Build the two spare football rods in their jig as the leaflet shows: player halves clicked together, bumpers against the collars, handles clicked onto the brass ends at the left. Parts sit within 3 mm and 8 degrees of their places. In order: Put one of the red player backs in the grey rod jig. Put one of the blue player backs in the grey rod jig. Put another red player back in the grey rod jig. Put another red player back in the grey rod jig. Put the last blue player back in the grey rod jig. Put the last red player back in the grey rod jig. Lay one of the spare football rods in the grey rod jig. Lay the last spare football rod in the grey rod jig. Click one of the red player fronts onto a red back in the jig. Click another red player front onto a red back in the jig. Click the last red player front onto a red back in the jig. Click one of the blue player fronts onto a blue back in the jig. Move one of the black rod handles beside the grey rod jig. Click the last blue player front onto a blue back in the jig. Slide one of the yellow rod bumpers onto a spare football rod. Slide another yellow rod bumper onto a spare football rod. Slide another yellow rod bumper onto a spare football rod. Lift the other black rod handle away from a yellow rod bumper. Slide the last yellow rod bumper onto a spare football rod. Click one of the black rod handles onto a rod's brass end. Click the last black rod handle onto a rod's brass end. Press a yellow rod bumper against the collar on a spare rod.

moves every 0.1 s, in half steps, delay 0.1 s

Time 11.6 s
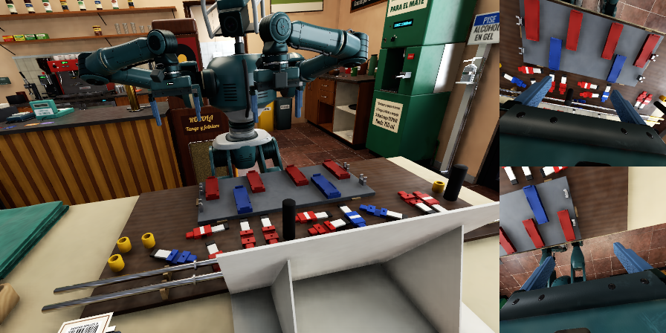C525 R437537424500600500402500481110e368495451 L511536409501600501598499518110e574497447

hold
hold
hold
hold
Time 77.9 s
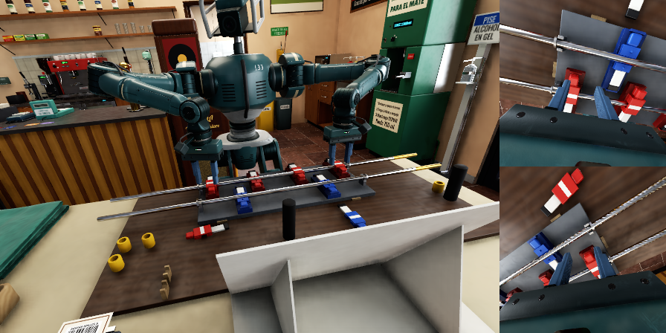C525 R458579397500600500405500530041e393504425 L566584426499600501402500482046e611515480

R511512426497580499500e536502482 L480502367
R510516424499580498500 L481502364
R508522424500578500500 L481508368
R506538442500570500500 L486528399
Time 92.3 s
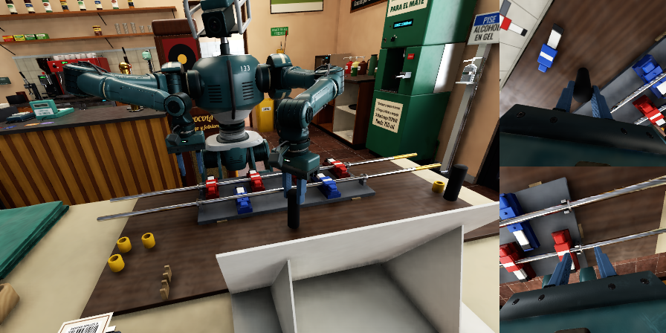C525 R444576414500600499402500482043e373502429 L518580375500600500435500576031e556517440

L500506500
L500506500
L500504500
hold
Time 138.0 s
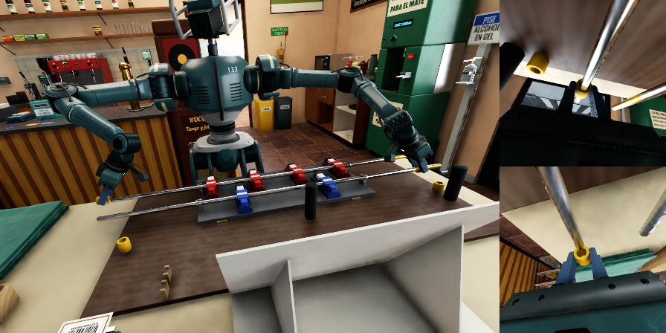C525 R369590405444582488519498402025e340514445 L631593429557582510482501598026e592523493

R500494500 L399502480
L403502481
L405502480e491502469
L406502482e489500466
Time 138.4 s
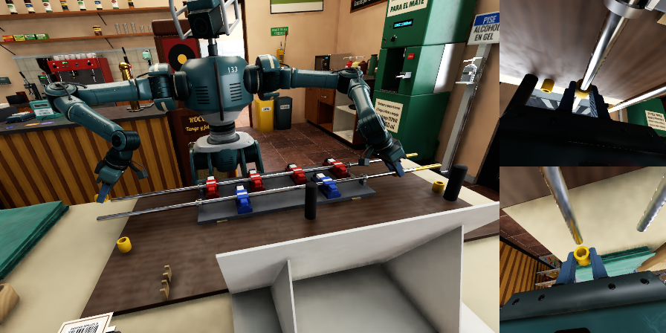C525 R369589405444582488519498402025e340514445 L609593425557582510482501598026e591524488

L419502483e489498464
Re503494497 L438500487e490506474
L454500492e492504479
L474502495e495500487
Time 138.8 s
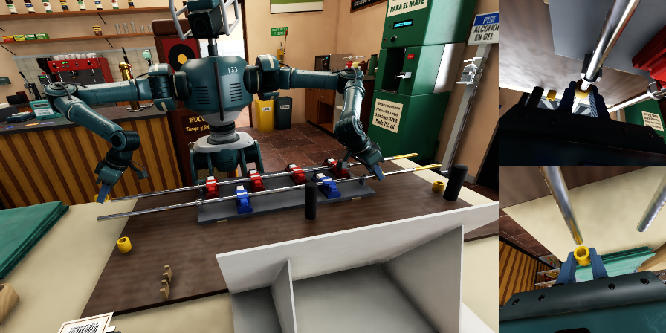C525 R369589404444582488519498402025e340513445 L593593422557582510482500598026e588524482

L483500496e498500494
L486500497
L489502498
L489502498
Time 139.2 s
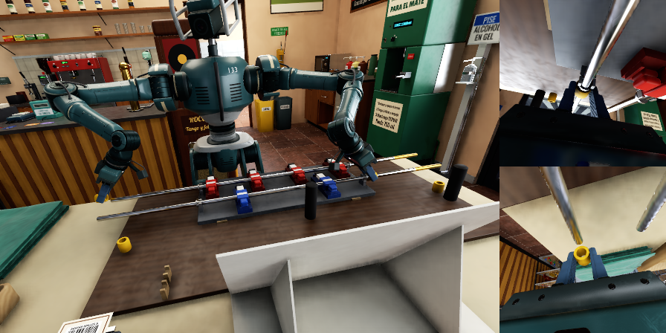C525 R369589404444582488519498402025e340514445 L590593421557582510481500598026e588524480

hold
hold
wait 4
R497502499
hold
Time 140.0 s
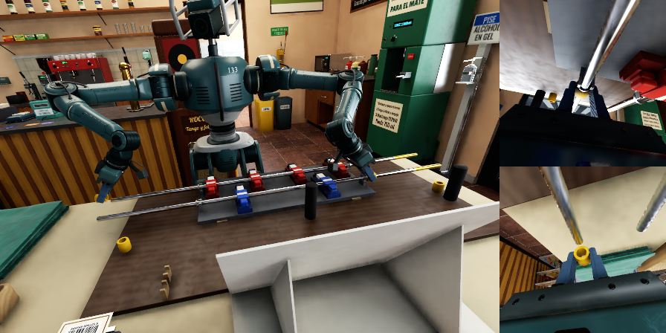C525 R369589404444582488519498402025e340514445 L589593421557581511481500598026e588524480

hold
R500500500
L493502498501500502515
R500506500
R502514499
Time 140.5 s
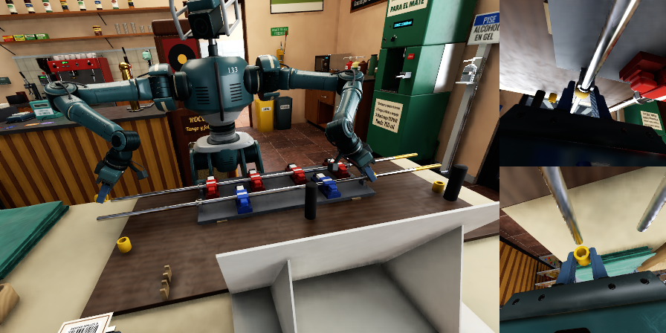C525 R369589404444582488519498402025e340514445 L588594421557582511482500598038e587524480

R502516499
R504514499
R504508500
R507504502
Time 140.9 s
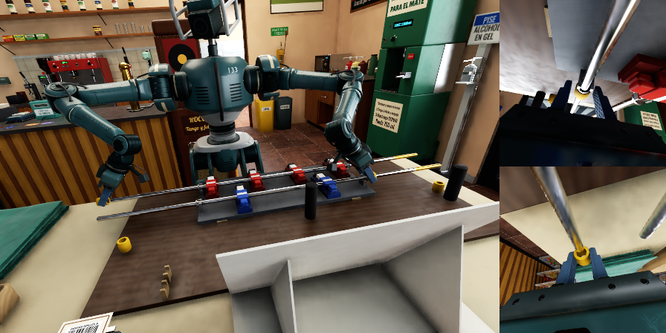C525 R370592404444582488519498402025e341515443 L588594421557582511482500598041e587524480

R511500502
R514500503
R514500503
R513500501
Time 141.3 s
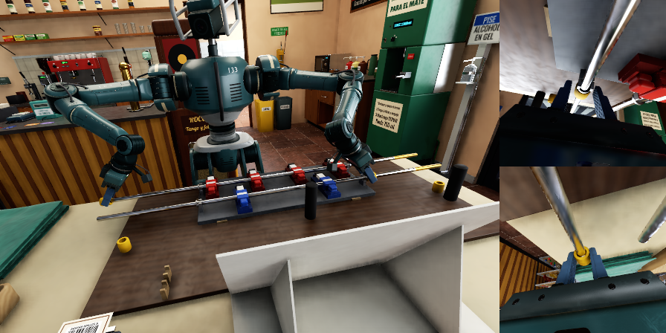C525 R372593405444582488519498402025e343515441 L588594421557582511481500598041e587524480

hold
hold
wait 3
L500498500
hold
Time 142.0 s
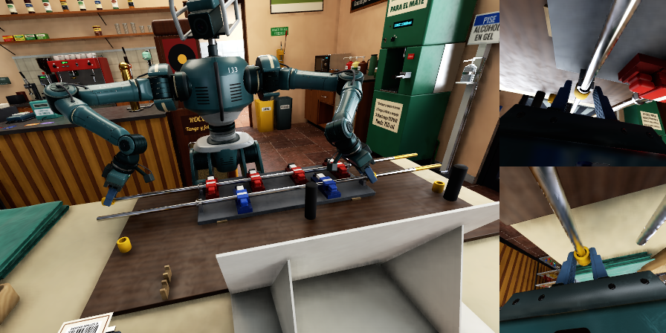C525 R373592405444582488519498402025e343515441 L588594421557582511481500598041e587524480

hold
hold
R517500504 L500486500
R537500508 L498470501500500504500
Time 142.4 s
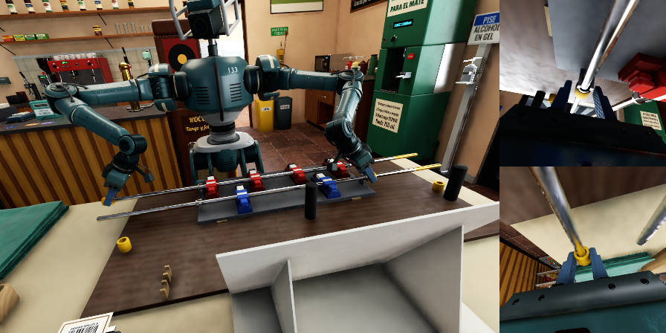C525 R375593405444582488519498402025e344515440 L588592421557582511481500598041e588524480

R564500512 L496464500496500523500
R585502517 L491464499491500544500
R597500519 L489468498489500557500
R599502520e582508435 L486472497489500562500
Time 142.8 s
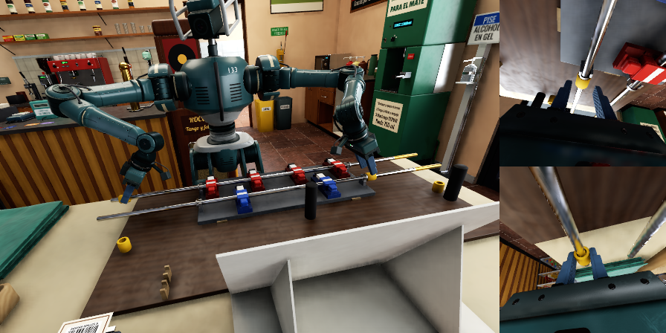C525 R392593408444582487519498402025e356516428 L587585421532595506481500598041e591521489

R599502519e589506441 L488472496489500555500
R601502518 L490472497491500544500
R599502519 L495474498494500524500
R599502519e597504464 L497478499498500507500
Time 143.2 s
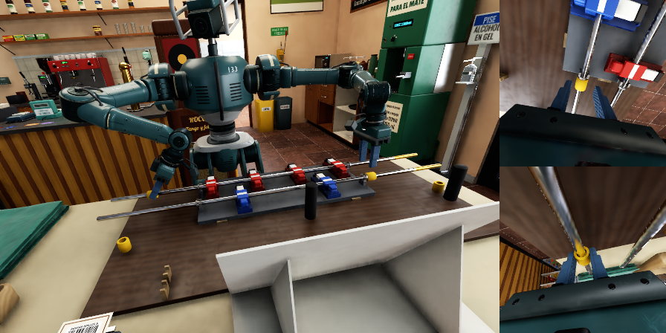C525 R413593413443581487519498402025e376518417 L584579420501600500482500598041e593519495

R596502517e602496470 L498486501
R594502516e597500479
R583502516e589490486
R564504512e570486493
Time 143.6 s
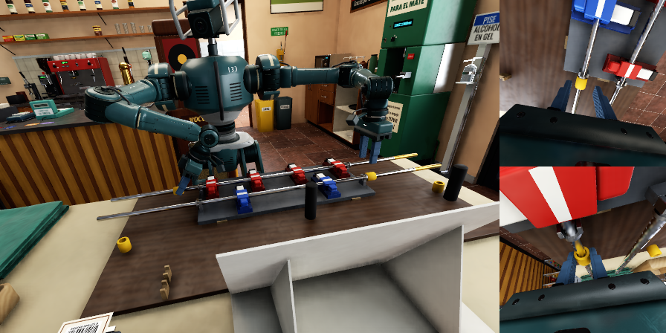C525 R433593416443581487519498402025e397517412 L584577420500600500482500598041e593518495

R541502508501502497500e542494497
R530502506
R518502504
R514502503
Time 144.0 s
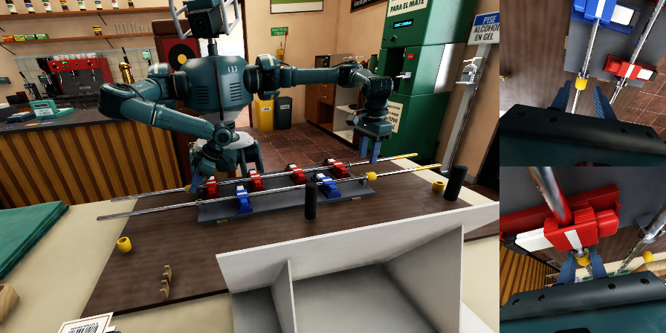C525 R440593418444582488518498402025e404516411 L584577420500600500482500598041e593518495

R513502501
R513502501
hold
hold
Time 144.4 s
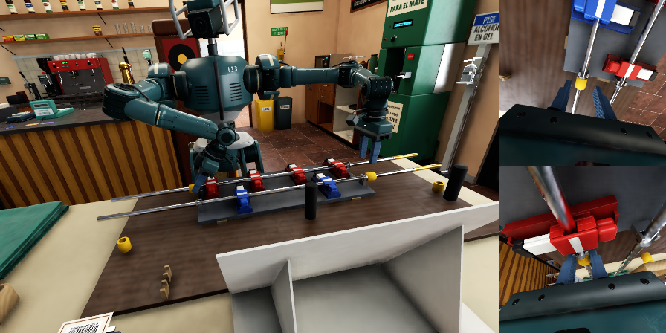C525 R442593418443581488518498402025e406517411 L584577420501600500482500598041e593518495

L502502499
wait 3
L502502499
hold
hold
R506502500501500497516
hold
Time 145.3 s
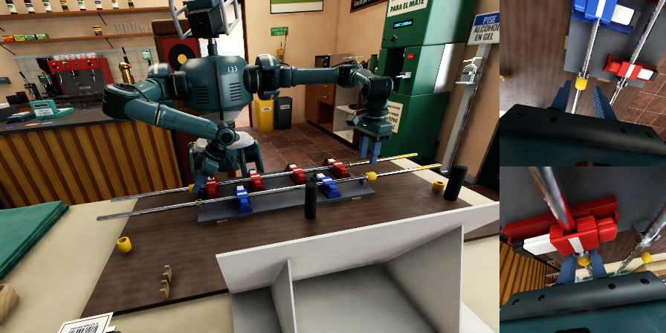C525 R442593418444582488518498402027e406517411 L584577420500600500482500598041e593518495

R504502500
hold
hold
hold
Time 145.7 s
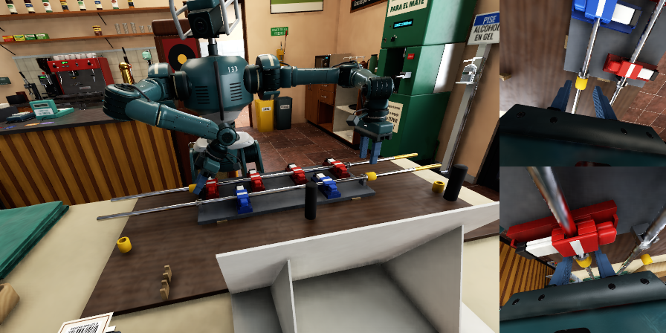C525 R443593418444582489518499402041e406517411 L584577420500600500482500598041e593518495

hold
R500482500
R499462496499500498500e496458501
R493438488499500485500e465430504
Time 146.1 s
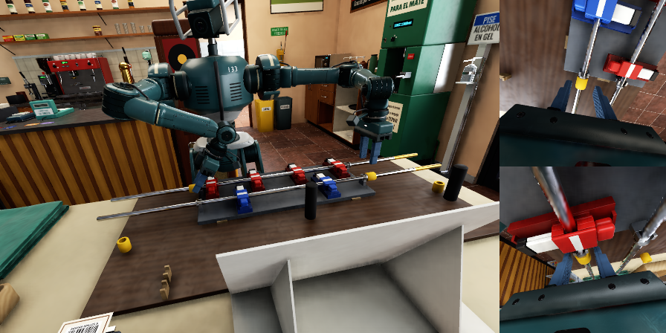C525 R442589418445582488518498402041e406513412 L584577420500600500482500598041e593519495

R484424474500502470500e414430511
R466444442500506453500
R449480415499506441500
R444498401500508432500
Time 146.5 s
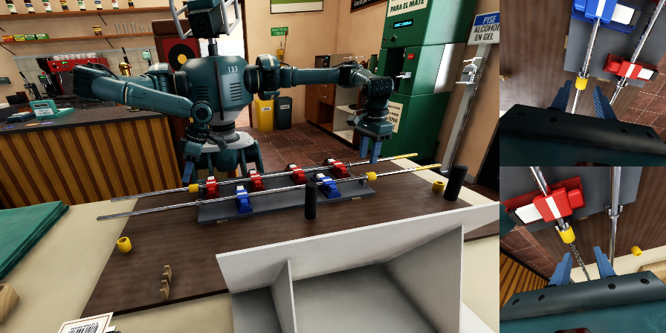C525 R436578406473596489514492401041e378504417 L584577420500600500482500598041e593519495

R444500401502508427500
R444500401502508425500
R441498400504510424500
R441494400504508426500
